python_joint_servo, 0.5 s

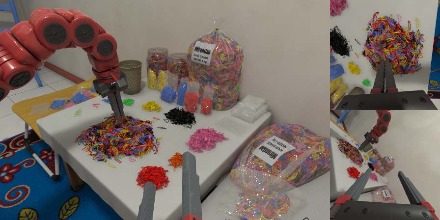R joints 57 -3 -2 30 92 -32 59, 507 -191 181, 77 63 7, 37 -53 76, 80. L joints -34 14 28 18 -141 37 -83, 665 153 73, 18 6 -98, -98 10 -17, 2. Torso joints 235. Camera 326 -356 440, 63 59 -51, 68 -73 -1
right.servo_j([0.992, -0.055, -0.038, 0.515, 1.602, -0.562, 1.035])
right.gripper.move(0.080)
left.servo_j([-0.595, 0.252, 0.497, 0.309, -2.462, 0.651, -1.453])
left.gripper.move(0.002)
torso.move(0.235)

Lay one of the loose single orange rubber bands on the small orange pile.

left.servo_j([-0.621, 0.253, 0.472, 0.310, -2.352, 0.623, -0.963])
left.gripper.move(0.003)
